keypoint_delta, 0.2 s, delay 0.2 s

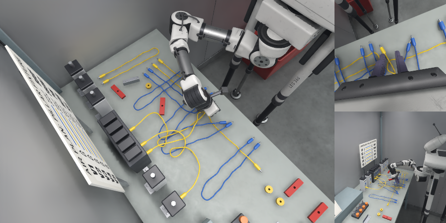R 168 862 390, 43 87 25, 50 0 -86, 26. Base. Camera 1846, -3 92 39, 100 3 0

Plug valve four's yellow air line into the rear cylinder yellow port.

R523540525460499524485499545 B500500500
